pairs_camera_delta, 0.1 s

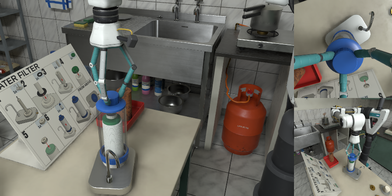R -98 -6 740, -1 87 49, -93 17 -32, 40, tips 0 -24 198, 25 15 199, -23 13 199. Camera 618, 0 -87 -49

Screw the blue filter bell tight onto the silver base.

position x=+1 y=+1 z=+1 grip=-15 thumb thumb_x=+0 thumb_y=+29 thumb_z=-9 index index_x=-44 index_y=-24 index_z=-21 middle middle_x=+44 middle_y=-24 middle_z=-22
